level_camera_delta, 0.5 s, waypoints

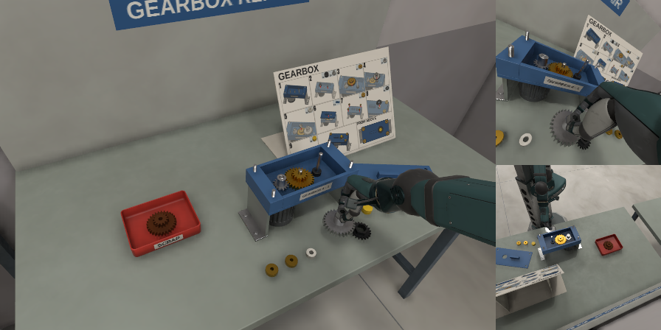R 232 585 468, -19 98 1, 4 0 100, 7, tips 16 31 124, 16 62 125, 7 45 63. Base. Camera 699, 2 69 73, 100 -3 0

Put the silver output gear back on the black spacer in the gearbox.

R480390550500500500493t502518494i503482493m500500500 B500500500
